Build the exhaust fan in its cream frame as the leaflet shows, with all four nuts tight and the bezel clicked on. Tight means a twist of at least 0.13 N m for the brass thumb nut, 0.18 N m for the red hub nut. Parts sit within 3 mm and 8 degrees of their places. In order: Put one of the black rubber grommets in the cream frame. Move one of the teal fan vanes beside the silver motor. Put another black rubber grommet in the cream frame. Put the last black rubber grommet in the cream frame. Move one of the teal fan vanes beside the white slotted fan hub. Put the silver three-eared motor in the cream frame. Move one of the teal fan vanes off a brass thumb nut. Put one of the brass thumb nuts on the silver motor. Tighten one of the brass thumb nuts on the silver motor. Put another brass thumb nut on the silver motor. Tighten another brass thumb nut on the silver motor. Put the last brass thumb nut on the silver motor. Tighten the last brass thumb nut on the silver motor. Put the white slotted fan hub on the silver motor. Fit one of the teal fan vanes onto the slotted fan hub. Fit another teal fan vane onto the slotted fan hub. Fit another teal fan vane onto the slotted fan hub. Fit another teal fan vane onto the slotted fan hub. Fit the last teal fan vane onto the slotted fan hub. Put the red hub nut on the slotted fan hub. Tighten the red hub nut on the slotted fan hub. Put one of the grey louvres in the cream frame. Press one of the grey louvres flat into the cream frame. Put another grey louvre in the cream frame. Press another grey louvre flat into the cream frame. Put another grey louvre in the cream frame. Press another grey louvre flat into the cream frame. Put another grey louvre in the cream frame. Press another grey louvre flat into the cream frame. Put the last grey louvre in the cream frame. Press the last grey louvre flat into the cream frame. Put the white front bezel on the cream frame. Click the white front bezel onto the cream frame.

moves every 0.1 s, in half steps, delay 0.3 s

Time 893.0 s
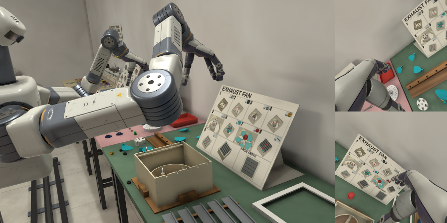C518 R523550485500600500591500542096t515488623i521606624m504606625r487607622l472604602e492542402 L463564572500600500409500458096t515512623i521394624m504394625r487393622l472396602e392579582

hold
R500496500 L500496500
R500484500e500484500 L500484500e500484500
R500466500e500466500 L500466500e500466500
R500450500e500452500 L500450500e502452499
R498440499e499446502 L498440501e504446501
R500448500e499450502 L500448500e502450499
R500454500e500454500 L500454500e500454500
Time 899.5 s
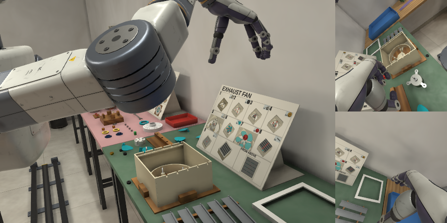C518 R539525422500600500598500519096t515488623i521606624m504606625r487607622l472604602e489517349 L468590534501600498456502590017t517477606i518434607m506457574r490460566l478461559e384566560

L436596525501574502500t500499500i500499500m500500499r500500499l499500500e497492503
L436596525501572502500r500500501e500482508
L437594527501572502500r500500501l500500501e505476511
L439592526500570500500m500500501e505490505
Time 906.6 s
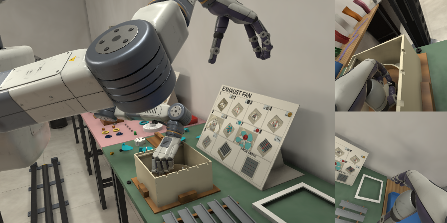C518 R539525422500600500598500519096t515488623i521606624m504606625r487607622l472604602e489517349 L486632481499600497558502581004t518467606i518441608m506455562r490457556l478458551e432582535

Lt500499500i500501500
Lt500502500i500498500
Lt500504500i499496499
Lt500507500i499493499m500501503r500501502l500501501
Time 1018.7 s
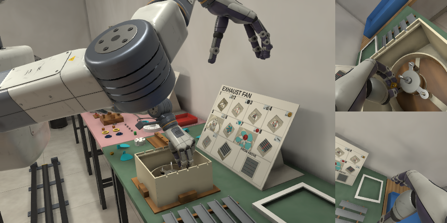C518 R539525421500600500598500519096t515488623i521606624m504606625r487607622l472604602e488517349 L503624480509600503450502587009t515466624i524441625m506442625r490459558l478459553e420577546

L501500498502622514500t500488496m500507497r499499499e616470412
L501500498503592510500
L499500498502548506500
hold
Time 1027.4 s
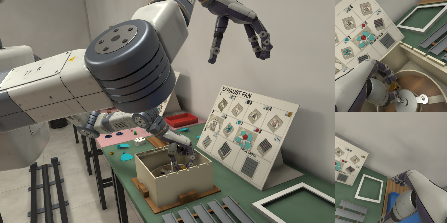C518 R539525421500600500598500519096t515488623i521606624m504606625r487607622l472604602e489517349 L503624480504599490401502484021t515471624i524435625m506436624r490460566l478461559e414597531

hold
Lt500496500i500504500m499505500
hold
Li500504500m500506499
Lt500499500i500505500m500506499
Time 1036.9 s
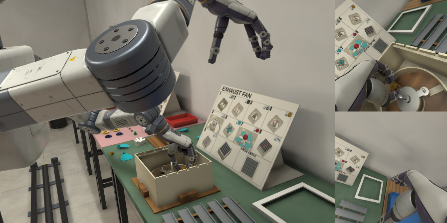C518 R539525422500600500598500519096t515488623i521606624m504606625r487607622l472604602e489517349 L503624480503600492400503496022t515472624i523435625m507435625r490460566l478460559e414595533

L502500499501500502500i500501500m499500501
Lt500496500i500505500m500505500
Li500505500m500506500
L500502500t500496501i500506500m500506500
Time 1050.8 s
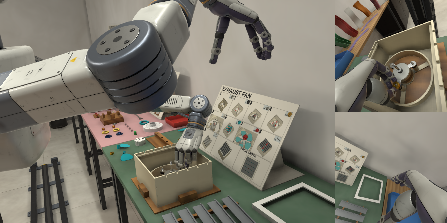C518 R539525421500600500598500519096t515488623i521606624m504606625r487607622l472604602e488517348 L505625479495600498551505586004t512463623i523440626m506449622r490457556l478458551e448571527

L492500508499454498500t503506501i500497499m500487503r500503506l501502506
L492500508498418494500t503508501i501495499m500488502r500502505l501502506
L491500506499392490500t504507501r500501504l500501504
L494498502500384485500t502504501i501495501r500500502l500501502
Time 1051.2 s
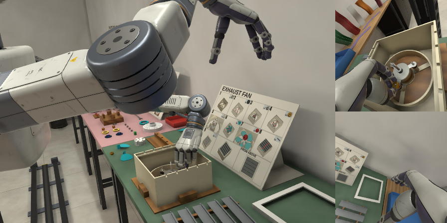C518 R539525421500600500598500519096t515488623i521606624m504606625r487607622l472604602e489517349 L504625479495600497545505589008t512464623i523440626m506445624r490458558l478459554e447571528

L497498497502390485500t500501500i500496500r500500502l500500502
L498498494504398483500i500499500r500500502e421518537
L498496492504402484500i500501500r500500502e434540507
L498494494500396492500r500500502e445566477
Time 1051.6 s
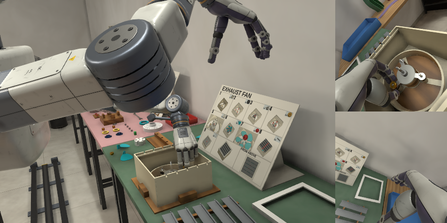C518 R539525422500600500598500519096t515488623i521606624m504606625r487607622l472604602e489517349 L503625480504600499479502598023t516472624i524434625m506435625r490460563l478461559e430576541

L501494498492390500500
L504496501481384507500
L505494503475396508500
L504496501483434505500
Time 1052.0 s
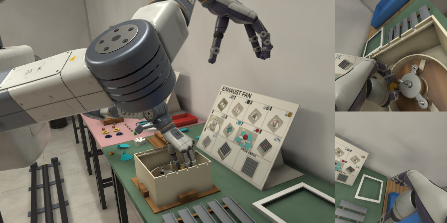C518 R539525422500600500598500519096t515488623i521606624m504606625r487607622l472604602e489517348 L503625480508599506422503563022t515472624i524434625m506435625r490460565l478461560e417582544

L500496500492472500500t501500501
Lt502501501
L499498498t503501501
Li500503500m500502501
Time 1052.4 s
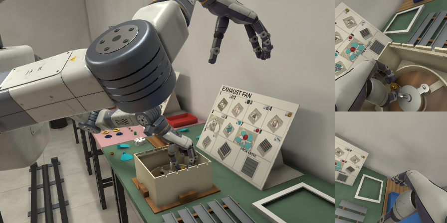C518 R539525422500600500598500519096t515488623i521606624m504606625r487607622l472604602e489517349 L504625480502600497401502511021t513471624i524435625m506435625r490460566l479461560e414593535

Lt502501500i500505500m500504500
Li500505500m500505500
Li500506500m500505500
Li500506500m500505500
Li500506500m500505500
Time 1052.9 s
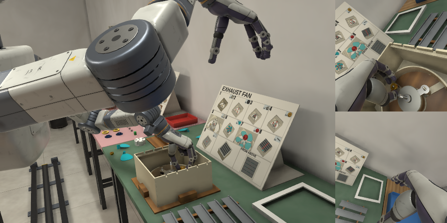C518 R539525422500600500598500519096t515488623i521606624m504606625r487607622l472604602e489517349 L503625480503600496401503510019t513471624i524437626m506437626r490460566l479461560e414594535

Li500506500m500505500
Li499501500m500505500
Lt503494499i498504498m500502498l500500499
Lt504485496i498507496m500505496r500500497l500500497
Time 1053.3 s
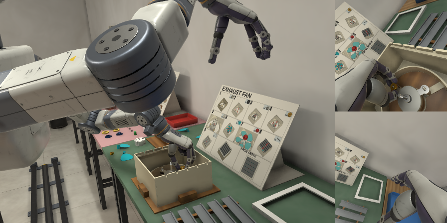C518 R539525422500600500598500519096t515488623i521606624m504606625r487607622l472604602e489517349 L504625480503600496401503510013t513471624i524443626m506443625r490460566l479461560e414594535

Lt504477492i498512495m499509494l501500497
Lt504478493r500500497
Lt504482494i497510496m499508496r500500497l501499498
L501498498506516498500t503487496i497507497m500507497l501500498
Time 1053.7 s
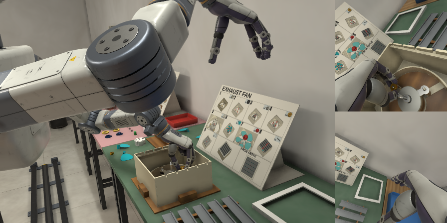C518 R539525422500600500598500519096t515488623i521606624m504606625r487607622l472604602e489517349 L504625480503600496401503510011t513470624i524445626m506444625r490460565l478461559e414594535

L501498498514538496500r500500497l500500498
L499498498517560494500r500500497l500500498
L498498499518578491500t502486496m500506497l500500498
L498498499513588493500r500499497l500499498
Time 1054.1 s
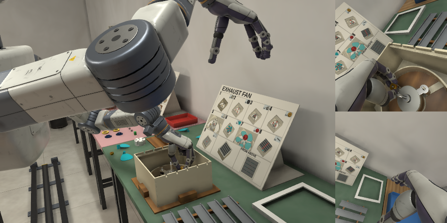C518 R539525422500600500598500519096t515488623i521606624m504606625r487607622l472604602e489517349 L503625480503600497401503513008t513468623i524446625m505445625r490460561l479460556e414593535

L498498501507590494500t500484495i498509497l500499498
L501500504498590501500t500482494i498510496m500507496
L503500505494590508500t500480493i497511496m500508496r499499499l500499499
L505500505493592514500i497512495l500499499e562484478
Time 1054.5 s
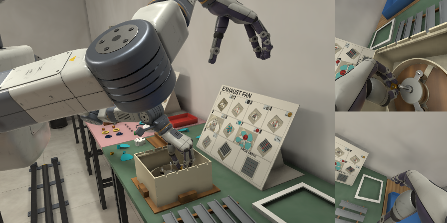C518 R539525422500600500598500519096t515488623i521606624m504606625r487607622l472604602e489517349 L503625479509599506419503558009t515468624i524445625m506445625r490460558l479460553e416585542

L507498502494594516500r500499499
L506498500495594514500r500498499
L504498501498590509500
L502498499500568506500
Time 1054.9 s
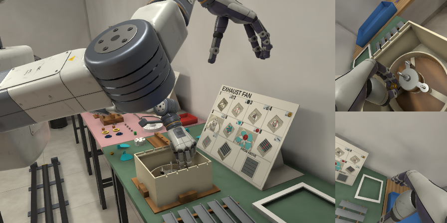C518 R539525421500600500598500519096t515488623i521606624m504606625r487607622l472604602e489517349 L503625480507600499467503594008t515467623i524445626m506445625r490458557l478458551e424578543

L498498501501536504500t497481493m500505498
hold
Li497518493m500499500
Lt503484494i497517493
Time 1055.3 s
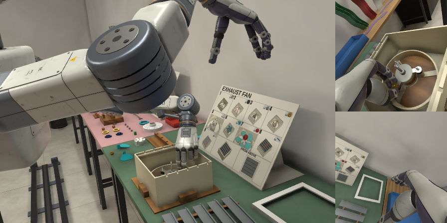C518 R539525421500600500598500519096t515488623i521606624m504606625r487607622l472604602e488517349 L504625479499600495523505597008t517468624i524442626m506448623r490457556l478458551e439576534

L497500503502498499500t502490497i498510496
L495500503502490499500t500498500i499503499m500501500
L495500503501472498500t500502500i499499500m500499500
L495500503501436498500t500504500i499496500m500497500
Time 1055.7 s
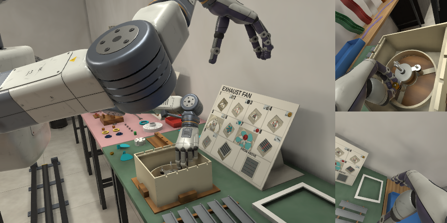C518 R539525421500600500598500519096t515488623i521606624m504606625r487607622l472604602e489517349 L504625479498600495527505596004t511464622i525441627m506450622r490457556l478458551e440576532

L497502503502406493500t501507500i499491499m500491500r500501501l500500501
L494502502503396487500t504509501i500491499m501487502r500502504l501502503
L493500498504398483500t504505501i500496499m501486502r500501503l501503504
L494496493503400487500t503500501i500501500m500493502r500501506l500501504e428536510
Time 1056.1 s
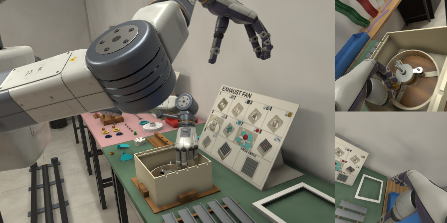C518 R539525421500600500598500519096t515488623i521606624m504606625r487607622l472604602e488517349 L504625479501600496508504600008t510467623i524440627m506448623r490457556l478458551e435577536

L498496492500396492500m500498501l500501502e441570472
L503498495494388500500t501498501m500501501r500500502l500500502e455582448
L504498501485384506500r500500502
L503498505476384510500r500500502l500500503
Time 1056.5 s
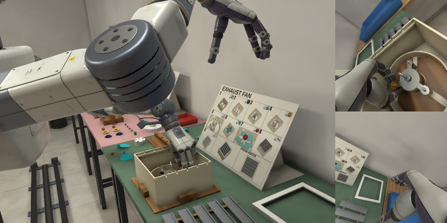C518 R539525422500600500598500519096t515488623i521606624m504606625r487607622l472604602e489517349 L503625480509600503444503583026t514474624i524433625m507434625r490459560l478460555e419581544

L502500506470386510500l500500502
L501500502475414507500r500500502
L500500500488454503500t503501500l501500501
Lt505503501r500501501
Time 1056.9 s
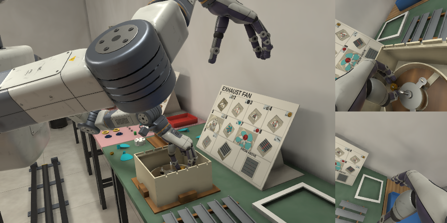C518 R539525421500600500598500519096t515488623i521606624m504606625r487607622l472604602e489517349 L503625480504600500403504523023t514472625i524435626m507434626r490459564l478461557e413595533

Lt507504501m499498500
Lm499497500
Lt505503501i500506500m499504500
Lt500501500
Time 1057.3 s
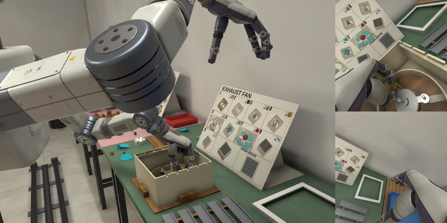C518 R539525421500600500598500519096t515488623i521606624m504606625r487607622l472604602e489517349 L503624480503600491401501484018t511469623i524435626m507437625r490459566l479461559e412601526

Li500506499m500504500
Lt499500500i500507499m500505500
hold
Lm500504500
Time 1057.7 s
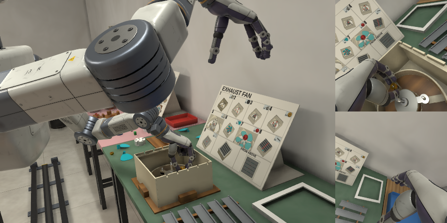C518 R539525421500600500598500519096t515488623i521606624m504606625r487607622l472604602e489517348 L503624480503600491401501484018t516471624i524439626m506439625r490460566l479461559e412601525

Lt499497499i499500499m500501499
Lt500491498i499502499m500503498r500500498l500500499
Lt501486496i499505498m500505497r500500497l500500497
Lt501486496i499507498m500506497l501500497
Lm500507497r500500497
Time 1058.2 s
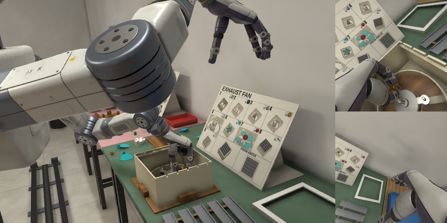C518 R539525421500600500598500519096t515488623i521606624m504606625r487607622l472604602e489517348 L504624480503599490401501484013t515471624i524444625m506443626r490460566l479461559e412601525

Lt501492498i499505498m500505498r500500497l501499498
L500500500502506499500l500500498
L499500498506526498500r500500497l500500498
L499500498514554496500l500500498
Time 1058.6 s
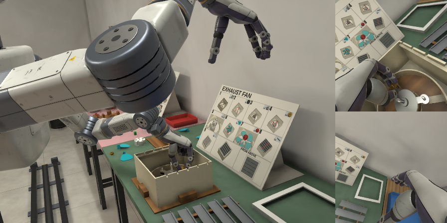C518 R539525422500600500598500519096t515488623i521606624m504606625r487607622l472604602e489517349 L503625480503599490401501484009t515468623i524444625m506444625r490460563l479461556e412602525

L499500496525586492500r500499497l500499498
L498500494528608489500l500499498
L497502497522614488500t499490497i498506498m499505497
L498502499512612491500t499488497i498507498m499506497r500499499l500499499e526426559
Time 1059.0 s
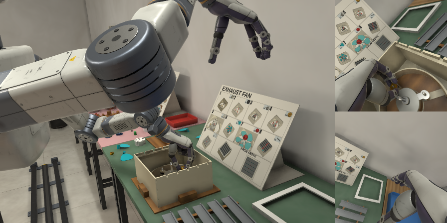C518 R539525422500600500598500519096t515488623i521606624m504606625r487607622l472604602e489517349 L503625480502600494400502501010t516468624i524444625m506444625r490460559l479460554e412599529

L499502504502608499500t499487496l500499499
L503500505494604510500r499499499
L505500505491608515500r499499499
L507500502494614516500
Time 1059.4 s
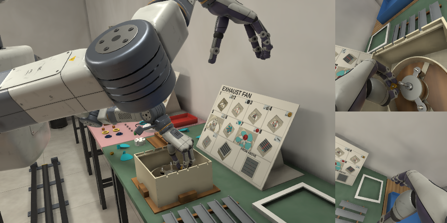C518 R539525422500600500598500519096t515488623i521606624m504606625r487607622l472604602e489517349 L503625479510599506427503568009t516468624i523444625m506444624r490459557l478459552e416587541

L506500500498622515500t498489497i498509497r500499499
L506500498502624514500
L502500499501598510500
L500500500502552506500t497487496i499511496r500499500e550476460
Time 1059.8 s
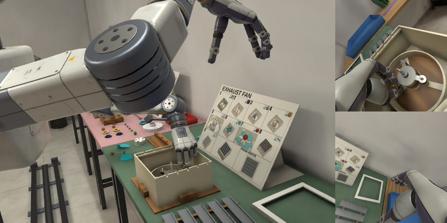C518 R539525421500600500598500519096t515488623i521606624m504606625r487607622l472604602e489517349 L503625480503600497490503599008t517467623i524443626m505444624r490458556l478458551e430579539

hold
hold
hold
L495500505502492501500
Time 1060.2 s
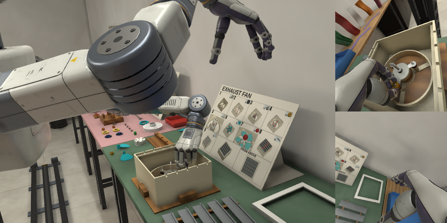C518 R540525421500600500598500518096t515488623i521606624m504606625r487607622l472604602e489517348 L505625479495600497550505586008t516467624i523440627m505450622r490457556l478458551e447574526

L493500504500478500500t500493498i500508497m501496502r500501502l500501501
L493500506499444496500t499500500i501501498m501490503r500503506l501502505
L493500506500410494500t499505501i501496499m501486503r500504507l500501505
L493500504499390490500t500506501i501495499r500501507l500501504
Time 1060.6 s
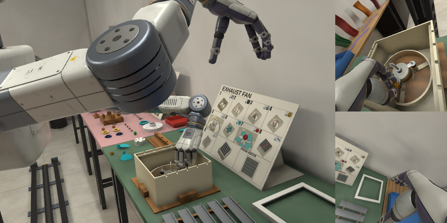C518 R539525421500600500598500519096t515488623i521606624m504606625r487607622l472604602e489517348 L505625479495600498550504587007t516466623i522439627m505450622r490457556l478458551e447573527

L494498500500386485500r500500504
L495498497504390483500t500502500r500500502l500500502
L497498495504396484500r500500502
L498496492501398489500r500500501l501500502e441536505
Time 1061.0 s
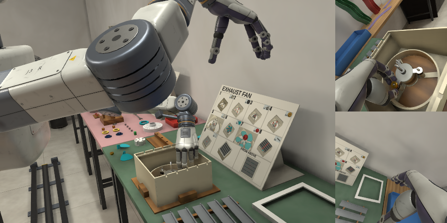C518 R539525422500600500598500519096t515488623i521606624m504606625r487607622l472604602e489517349 L504625480501600497502503600019t515470624i524436625m506437625r490461563l478460556e433578537

L500496494497392497500e456560474
L503496497488386503500
L504496501477384508500l500501501
L503496503477408506500
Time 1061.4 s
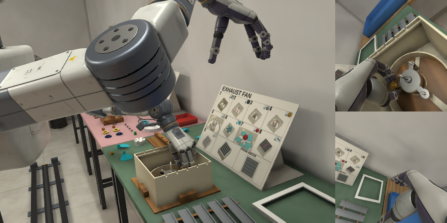C518 R539525421500600500598500519096t515488623i521606624m504606625r487607622l472604602e489517348 L503625480509599505436502577022t515472624i524434625m507435625r490460566l478460558e418582544

L501496502486450504500
L500498500
Lt503500501
Lt503501501
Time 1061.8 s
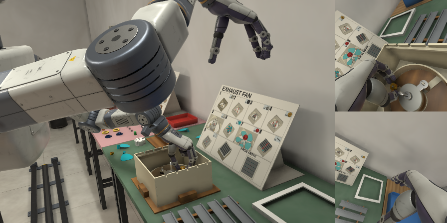C518 R539525421500600500598500519096t515488623i521606624m504606625r487607622l472604602e489517349 L504625480503600498401503517022t513471624i524434625m507435625r490460566l479461559e413594535

Li500504500m500505500
Lt502501500
Li500504500m500505500
Li500504500m500505500
Li500504500m500505500
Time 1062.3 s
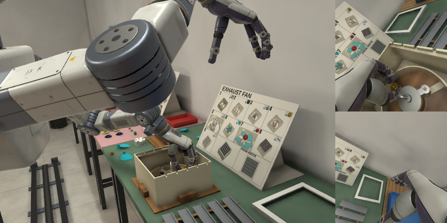C518 R539525422500600500598500519096t515488623i521606624m504606625r487607622l472604602e489517349 L504625480503600496401503510021t513471624i524435625m507436625r490460566l478461559e413595534

Li500504500m500505500
Li500504500m500501499
Li500504500m500500499
Li500505500
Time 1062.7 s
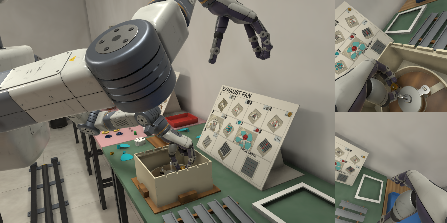C518 R539525422500600500598500519096t515488623i521606624m504606625r487607622l472604602e489517349 L504625480503600496401503510015t513471624i524441625m507443626r490460566l478461559e413595534

Li500505500
L499500498502504499500t503493499i499502499m499503499
L499500496508524498500t504484496i498505497m499507497r500500497l501499498
L497500497515546494500t504476492i497509495m499511495
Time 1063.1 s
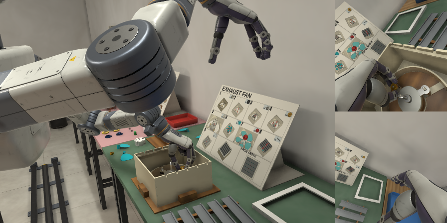C518 R539525422500600500598500519096t515488623i521606624m504606625r487607622l472604602e489517349 L504625480503600496401503510013t513471624i524445626m507443625r490460566l478461559e413595534

L497500497518570491500t503484495i498507497m500507497r500500497l501499497
L499498498516584492500t502485495r500500497
L500498500511590493500i498509497r500500497l500500498
L501500502503590497500t500483494i498510496m499507496r500500497l500500498
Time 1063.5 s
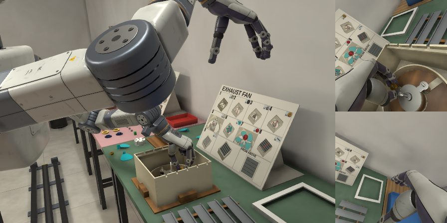C518 R539525422500600500598500519096t515488623i521606624m504606625r487607622l472604602e489517349 L503625480504600501403504525010t514469624i524445625m506444625r490460564l479461558e414593536

L501500504497592503500t498481493i497512495m499507496r500500497l500500498
L503500503494592510500t497480493l500499498e553476490
L505498503493592514500t496481494r500499497l500499498
L506498500496592516500i497514495l500499498
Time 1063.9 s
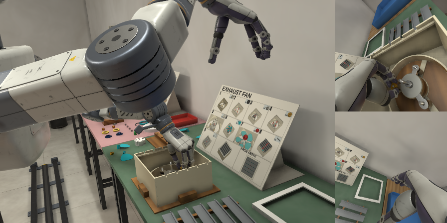C518 R539525422500600500598500519096t515488623i521606624m504606625r487607622l472604602e489517349 L503625480511599505433504574008t518468624i524444626m506446624r490460561l479460555e417583544

L504498501497594513500t495482493i497514494l500499498
L504498499500584508500t493482493i497516494m501505498r499499499
L499498498501556504500t490483493i497517493
Li498516494m501502499r500499499
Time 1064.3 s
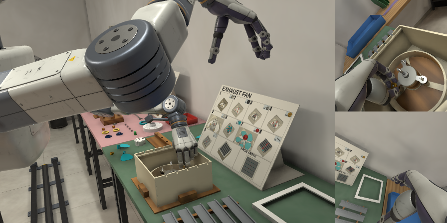C518 R539525422500600500598500519096t515488623i521606624m504606625r487607622l472604602e489517349 L503625480503600497488504599007t519466624i524442626m505447623r490459558l478459553e429579540

Li497519492m500499500r500498499
Lt504487496i497519492m499506497
hold
Lt506488497
